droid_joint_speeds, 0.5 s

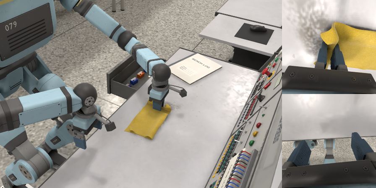R joints 76 39 -88 101 -102 86 -125, 582 -191 263, 0 0 -100, 12 -99 0, 94. L joints 48 20 -49 78 47 -100 44, 669 172 174, 0 0 -100, 7 -100 0, 12. Torso joints 262. Camera 1088 -754 1021, -38 69 -61, 86 50 3

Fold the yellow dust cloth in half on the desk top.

[0.00, 0.00, 0.00, 0.00, 0.00, 0.00, 0.00, 0.00, 0.00, -0.01, 0.00, 0.00, 0.00, 0.01, 0.00, 0.93, 0.000]
